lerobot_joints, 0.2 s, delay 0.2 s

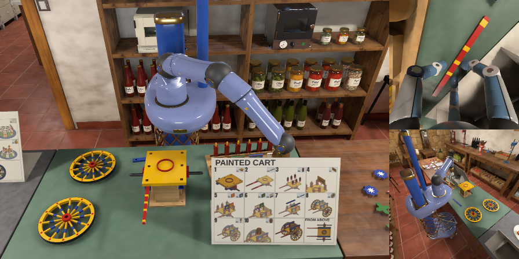R joints -33 71 20 65 -26 49 56, 483 405 15, 0 0 -100, 100 3 0, 34, tips 0 -25 147, 21 12 146, -21 12 146. Torso joints 595. Base. Camera 1284 90 937, -80 1 -60, 3 100 -2
{"j1.pos": -33.1, "j2.pos": 70.5, "j3.pos": 20.4, "j4.pos": 65.1, "j5.pos": -26.0, "j6.pos": 48.7, "j7.pos": 56.4, "grip.pos": 24, "thumb_x.pos": 0.0, "thumb_y.pos": -25.1, "thumb_z.pos": 146.8, "index_x.pos": 21.5, "index_y.pos": 12.4, "index_z.pos": 146.2, "middle_x.pos": -21.1, "middle_y.pos": 12.2, "middle_z.pos": 146.2, "t1.pos": 595.4, "forward.pos": 0.0, "left.pos": 0.0, "turn_left.pos": 0.0}

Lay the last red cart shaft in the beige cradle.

{"j1.pos": -33.1, "j2.pos": 70.5, "j3.pos": 20.3, "j4.pos": 65.2, "j5.pos": -26.0, "j6.pos": 48.6, "j7.pos": 56.4, "grip.pos": 17, "thumb_x.pos": 0.0, "thumb_y.pos": -20.0, "thumb_z.pos": 146.7, "index_x.pos": 17.5, "index_y.pos": 10.4, "index_z.pos": 147.2, "middle_x.pos": -17.1, "middle_y.pos": 10.2, "middle_z.pos": 146.3, "t1.pos": 595.4, "forward.pos": 0.1, "left.pos": 0.0, "turn_left.pos": 0.0}
